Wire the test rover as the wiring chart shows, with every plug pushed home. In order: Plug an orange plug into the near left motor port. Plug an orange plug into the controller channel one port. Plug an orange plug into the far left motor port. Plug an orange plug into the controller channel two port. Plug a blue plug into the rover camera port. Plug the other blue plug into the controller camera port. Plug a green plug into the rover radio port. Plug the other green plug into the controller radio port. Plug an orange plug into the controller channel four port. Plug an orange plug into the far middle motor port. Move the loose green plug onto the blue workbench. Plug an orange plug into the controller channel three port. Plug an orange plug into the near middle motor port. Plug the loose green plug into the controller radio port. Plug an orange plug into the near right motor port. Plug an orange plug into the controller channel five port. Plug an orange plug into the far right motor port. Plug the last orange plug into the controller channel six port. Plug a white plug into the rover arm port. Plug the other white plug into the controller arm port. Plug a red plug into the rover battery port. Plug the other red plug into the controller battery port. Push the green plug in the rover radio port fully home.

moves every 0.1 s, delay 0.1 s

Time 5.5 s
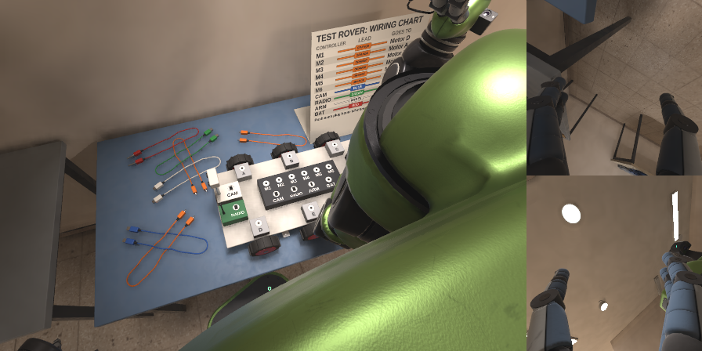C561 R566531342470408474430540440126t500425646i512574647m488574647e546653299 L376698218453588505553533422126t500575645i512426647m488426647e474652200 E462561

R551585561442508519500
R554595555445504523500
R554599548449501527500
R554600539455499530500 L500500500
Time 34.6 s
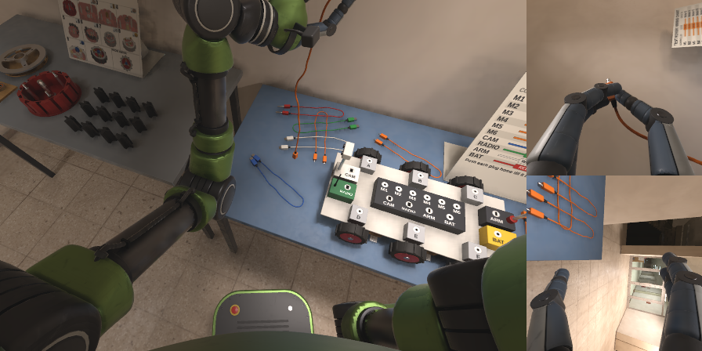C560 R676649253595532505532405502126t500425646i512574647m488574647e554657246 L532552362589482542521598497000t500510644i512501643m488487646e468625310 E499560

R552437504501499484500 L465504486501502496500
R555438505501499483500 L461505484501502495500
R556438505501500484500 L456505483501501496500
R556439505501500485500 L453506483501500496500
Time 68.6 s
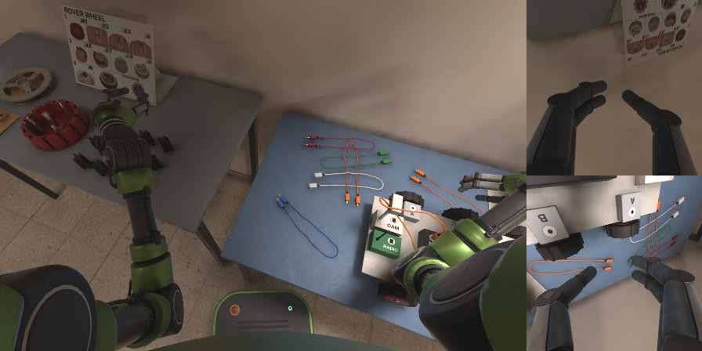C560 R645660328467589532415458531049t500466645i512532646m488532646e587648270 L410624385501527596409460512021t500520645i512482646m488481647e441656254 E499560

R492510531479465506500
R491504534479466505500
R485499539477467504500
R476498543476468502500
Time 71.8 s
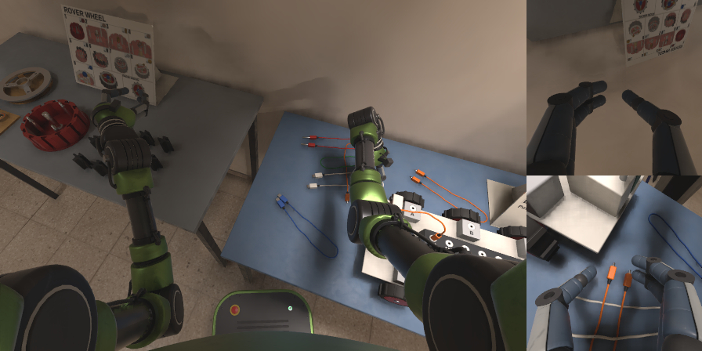C560 R587695347489572431405472485049t500466645i512532646m488532646e562641297 L410624384501527596409460512021t500520645i512482646m488481647e441656253 E499560

R498512499500501500500t500512500i500489500m500489500
R497520498t500512500i500489500m500489500
R497524498500502501500t500504499i500498500m500498500
R498525498t500512496i500491498m500491498
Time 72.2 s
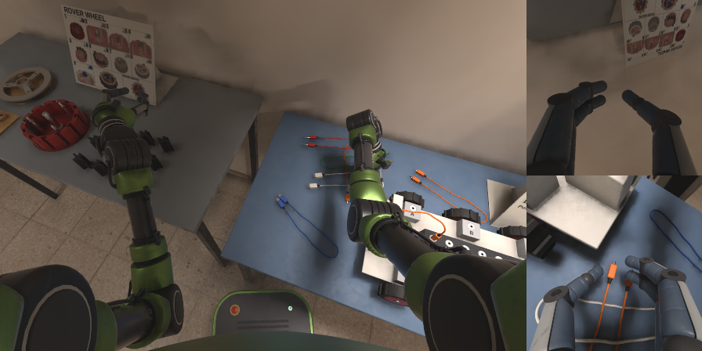C560 R586700347488572431405471486028t500478645i512522646m488522646e563640298 L410624384501527596409460512021t500520645i512482646m488481647e441656253 E499560

R499523498t500503500i500498500m500498500
R500517498t500511497i500491498m500491498
R500512499t500496502i500501501m500501501
R500507499m500501501
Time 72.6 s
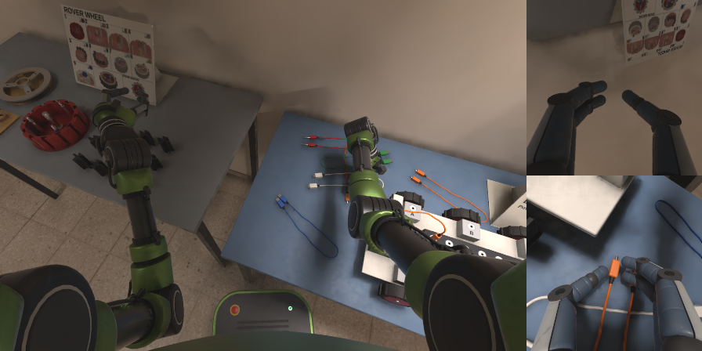C560 R586706347487571431405471487015t500485643i512517645m488517645e563639300 L410624384501527596409460512021t500520645i512482646m488481647e441656253 E499560

R500504499
hold
R500501499
Rt500503500i500496500m500495500
Rt500503501
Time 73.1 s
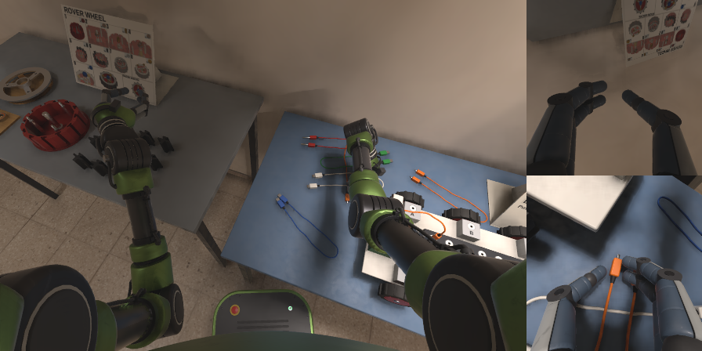C560 R586707347487572432405471487022t500481645i512519646m488519646e563639300 L410624384501527596409460512021t500520645i512482646m488481647e442656254 E499560

Rt500503501i500496500
Rt500503501i500496500m500495500
Rt500504500i500496500m500495500
Rt500505500i500496500m500495500
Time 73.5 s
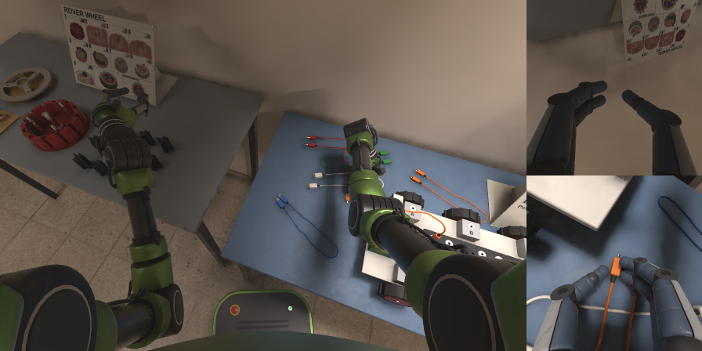C560 R586708347487572432405471487013t500485645i512515646m488514647e563639300 L410624385501527596409460512021t500520645i512482646m488481647e441656254 E499560

Rt500501500i500495500m500499500
Rt500499500i500495500
Ri500495500m500500499
Ri500495500
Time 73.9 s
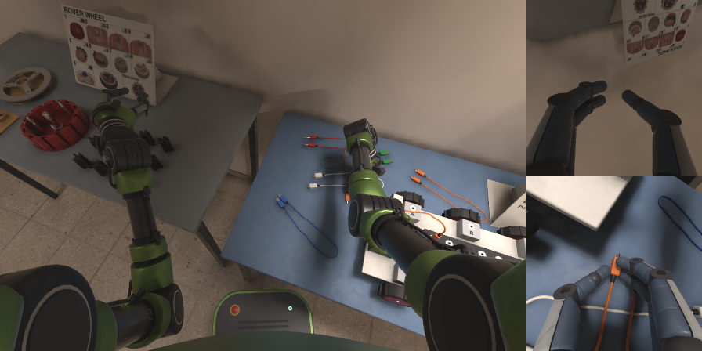C560 R586708347487572432405471487008t500487646i512510647m488513647e563639300 L410624384501527596409460512021t500520645i512482646m488481647e441656254 E499560

Rt500501500i500498500m500498499
Rt500510496i500494497m500491497
Rt500520490i500487493m500484493
R500499499t500526485i500481490m500478490
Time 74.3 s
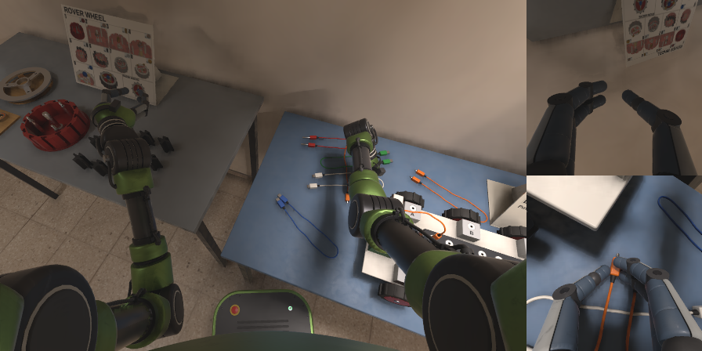C560 R586708347487572431405471487004t500488645i512506646m488512646e563639300 L410624384501527596409460512021t500520645i512482646m488481647e442656254 E499560

R500497499i500485492
R500494499t500520489m500477489
R500489499t500513494i500495498m500478490
R501482499t500507498i500499500m500483493
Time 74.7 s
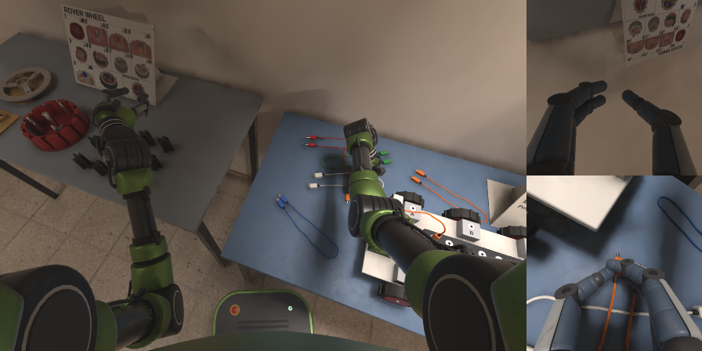C560 R586707347487572432405471487000t500492642i512498642m488514647e563639300 L410624384501527596409460512021t500520645i512482646m488481647e441656253 E499560

R501478499t500504499i500502501m500485494
R501476499
R500480499t500506497
hold
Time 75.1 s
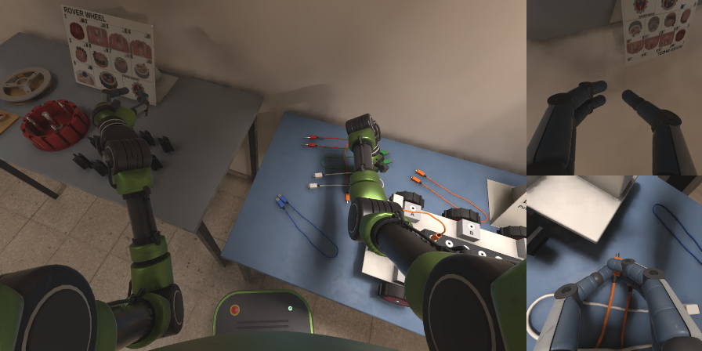C560 R587700347487572432405471487000t500490644i512499643m488513647e563641298 L410624384501527596409460512021t500520645i512482646m488481647e441656253 E499560

hold
Rt500510496i500498499m500484493
Rt500512495i500496498m500482492
Rt500513494i500495498m500481491
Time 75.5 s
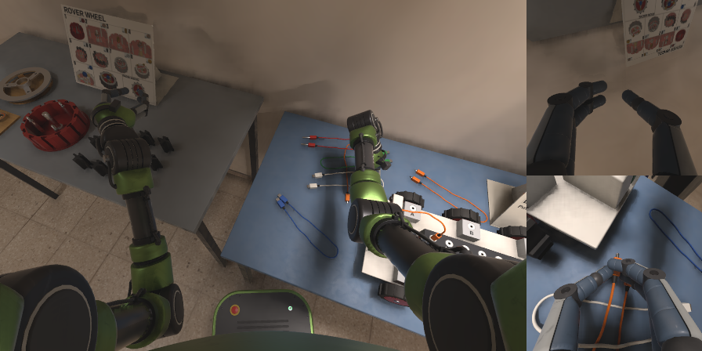C560 R586698347487572432405471487000t500490643i512499642m488513647e563641298 L410624384501527596409460512021t500520645i512482646m488481647e441656253 E499560

Rt500510496i500498499m500483492
Rt500506498i500501501m500485494
hold
hold
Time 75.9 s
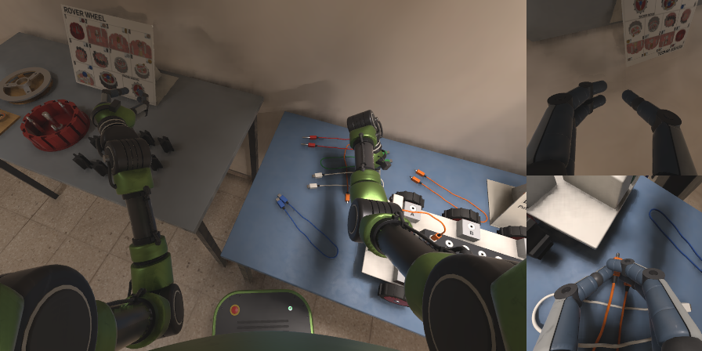C560 R586698347487572432405471487000t500490644i512499642m488513647e563641298 L410624384501527596409460512021t500520645i512482646m488481647e441656253 E499560

Rm500486494
hold
R500494499499497497500
R502481501497488492500
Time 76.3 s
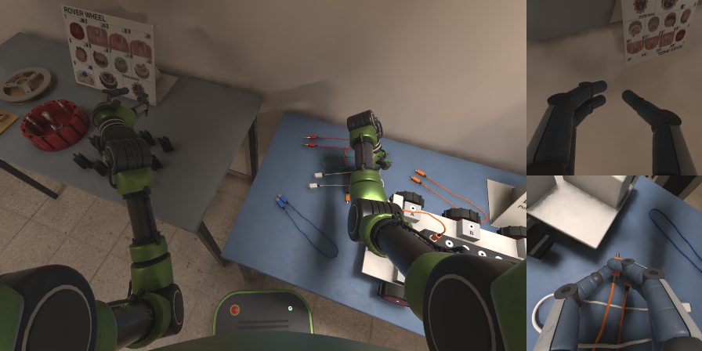C560 R586698347487572432405471487000t500490644i512499643m488513647e563641298 L410624384501527596409460512021t500520645i512482646m488481647e441656253 E499560

R502464503493479485500
R502446504489471477500
R499431503486470471500t500510496i500498499m500484493
R495420502486472465500t500512494i500496497m500482491
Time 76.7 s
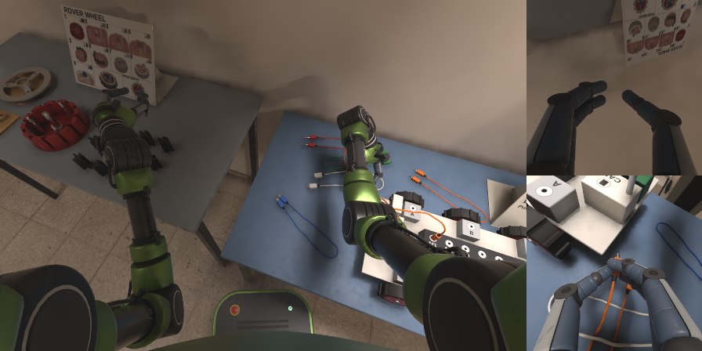C560 R588690348509568427406482471000t500490644i512499643m488513647e558642297 L410624384501527596409460512021t500520645i512482646m488481647e441656253 E499560

R489413501489478462500t500515493i500494496m500479490
R483410500495485462500t500517492i500493496m500477489
R480410498502492464500t500519490i500492495m500476487
R481413494511499467500t500520490i500491496m500474487
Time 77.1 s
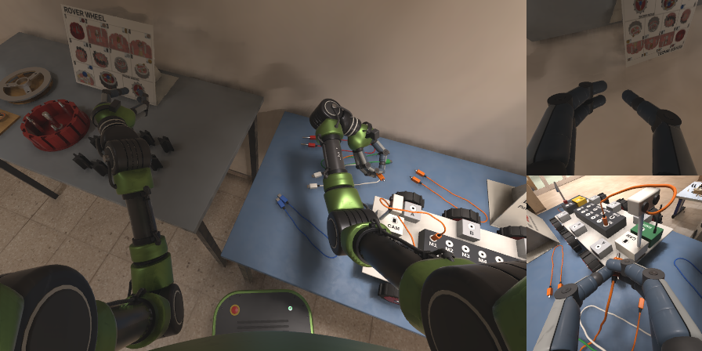C560 R586663349552547429416512447000t500491644i512498642m488513647e550644293 L410624384501527596409460512021t500520645i512482646m488481647e442656253 E499560

R483414493519503472500
R483412494526505479500i500492496
R484411494530505485500
R487415489532505491500
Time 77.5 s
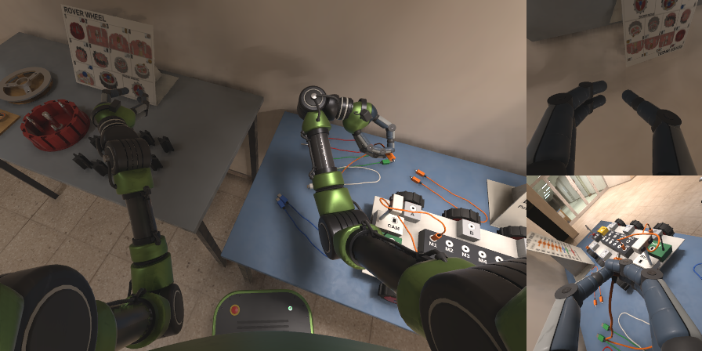C560 R581635348566539436426547452000t500491644i512496642m488513647e546644293 L410624384501527596409460512021t500520645i512482646m488481647e442656254 E499560

R492420484534504496500
R494423482536503500500
R494422484539500503500i500492495m500473486
R495422487541497505500
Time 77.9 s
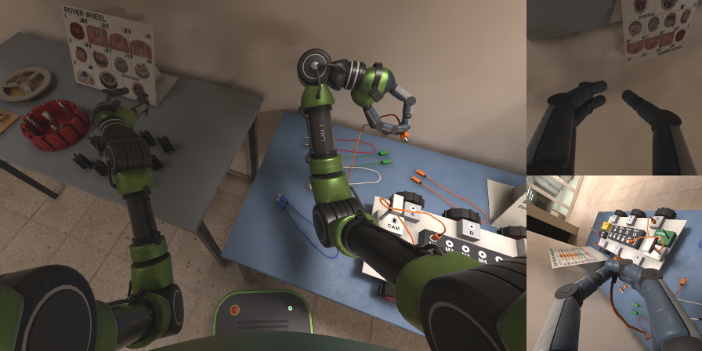C560 R577606344566559454427566481000t500491644i512496642m488513647e541637302 L410624384501527596409460512021t500520645i512482646m488481647e442656253 E499560

R496422490542494505500
R497422493542492504500
R499424496541491503500
R501427498540490502500
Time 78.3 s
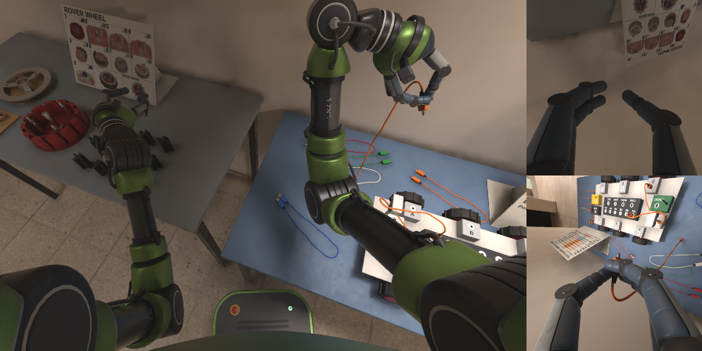C560 R575581342564576491424565507000t500491644i512496641m488513647e535626313 L410624384501527596409460512021t500520645i512482646m488481647e442656253 E499560

R502435499536490502500
R502447499530491501500t500518491i500493496
R501461499522493501500t500515493i500495497m500475487
R501477499t500510497i500499500m500480491
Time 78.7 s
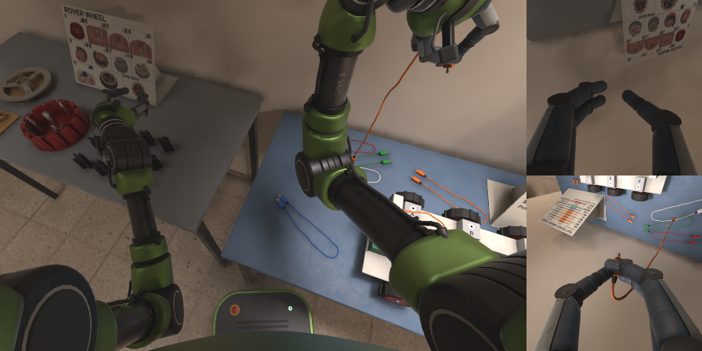C560 R575561343561574528421557523000t500491644i512496641m488513647e530614321 L410624384501527596409460512021t500520645i512482646m488481647e442656254 E499560

R501489499506498500500t500505499i500503501m500483492
R501497499i500502501
Rt500507497
hold
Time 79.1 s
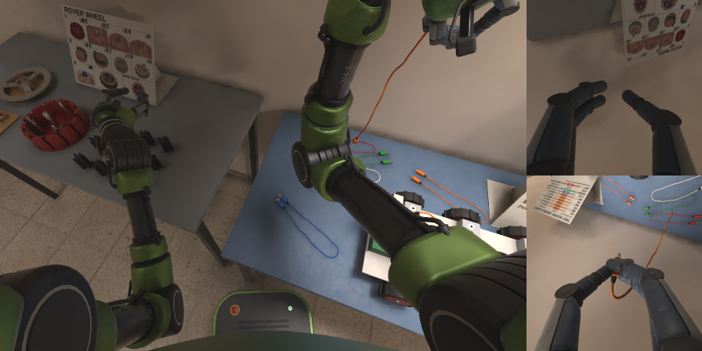C560 R575557344560572535420555525000t500489645i512498643m488512647e530612322 L410624384501527596409460512021t500520645i512482646m488481647e442656254 E499560

hold
hold
R501500498
Rt500508497m500485493
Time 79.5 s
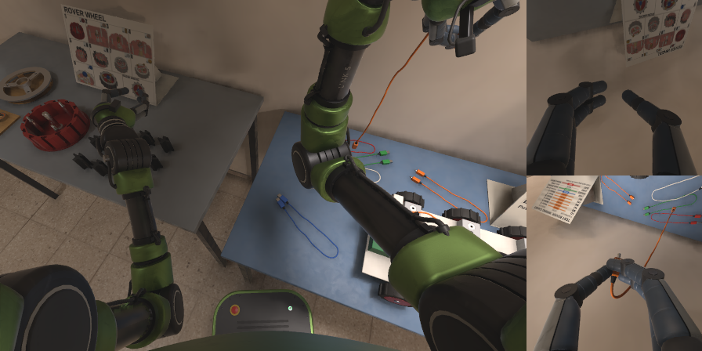C560 R575557344560572535420555525000t500489645i512498643m488512646e530612322 L410624384501527596409460512021t500520645i512482646m488481647e442656254 E499560

hold
R501500498
hold
hold
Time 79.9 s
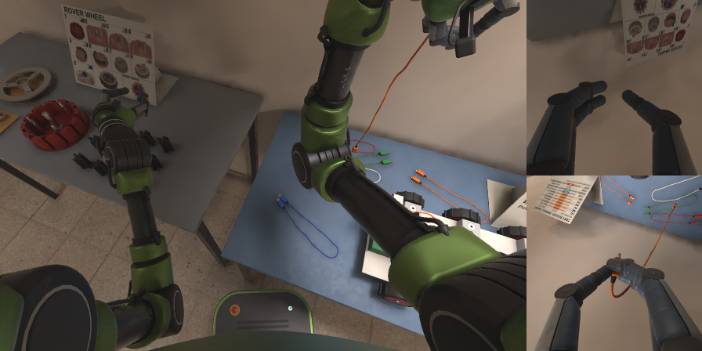C560 R575557343560572535420555525000t500489645i512498643m488512646e530613322 L410624384501527596409460512021t500520645i512482646m488481647e442656253 E499560

hold
hold
hold
hold
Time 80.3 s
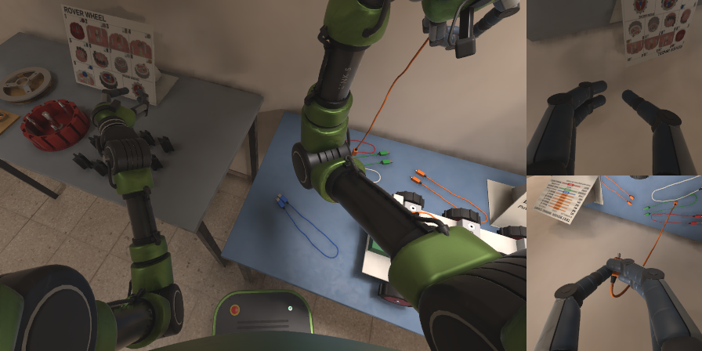C560 R575557343560572535420555525000t500489645i512498643m488512646e530613322 L410624384501527596409460512021t500520645i512482646m488481647e442656253 E499560

hold
hold
hold
hold
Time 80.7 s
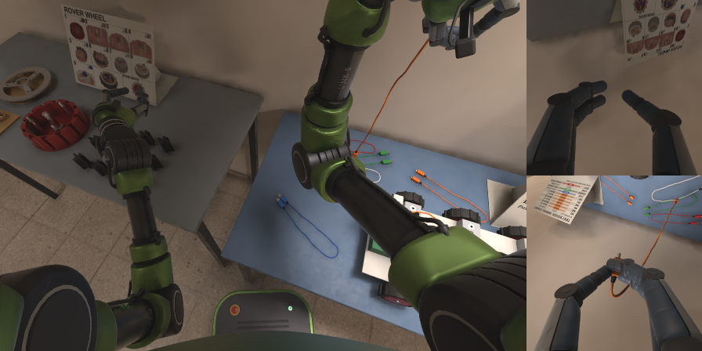C560 R575557343560572535420555525000t500489645i512498643m488512646e530613322 L410624384501527596409460512021t500520645i512482646m488481647e442656253 E499560

hold
hold
hold
hold
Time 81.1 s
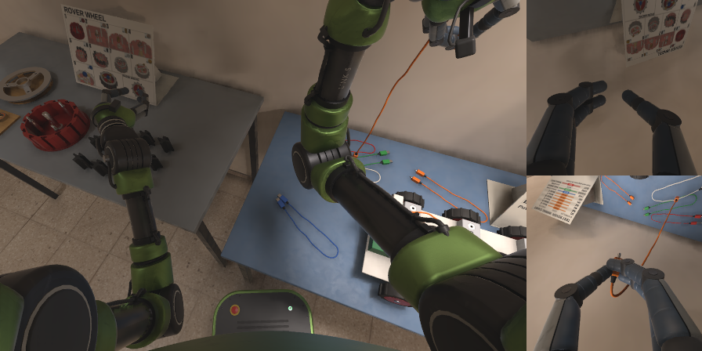C560 R575557343560572535420555525000t500489645i512498643m488512646e530613322 L410624384501527596409460512021t500520645i512482646m488481647e442656253 E499560

hold
hold
hold
hold
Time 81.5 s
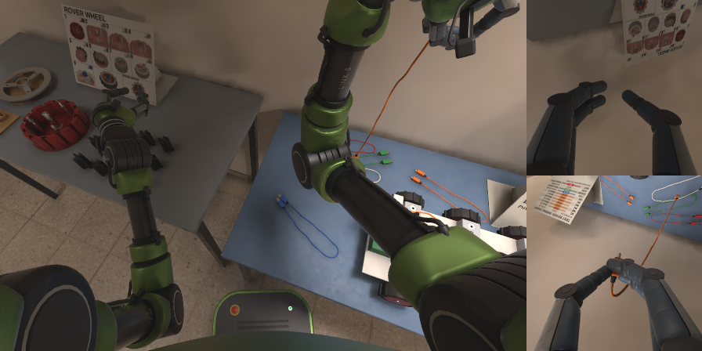C560 R575557343560572535420555525000t500489645i512498643m488512646e530613322 L410624384501527596409460512021t500520645i512482646m488481647e442656253 E499560

hold
hold
hold
hold
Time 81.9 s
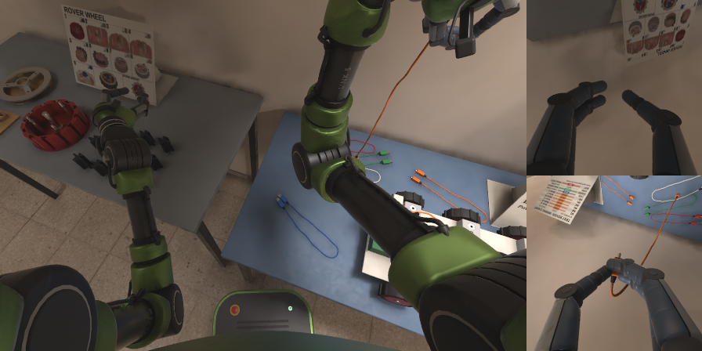C560 R575557343560572535420555525000t500489645i512498643m488512646e530613322 L410624384501527596409460512021t500520645i512482646m488481647e442656253 E499560

hold
hold
hold
hold
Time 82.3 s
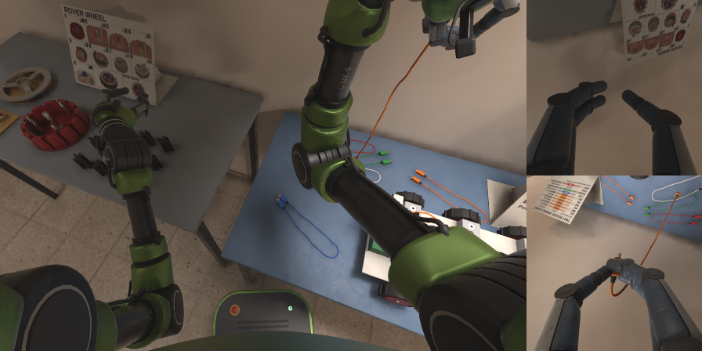C560 R575557343560572535420555525000t500489645i512498643m488512646e530613322 L410624384501527596409460512021t500520645i512482646m488481647e442656253 E499560

hold
hold
hold
hold
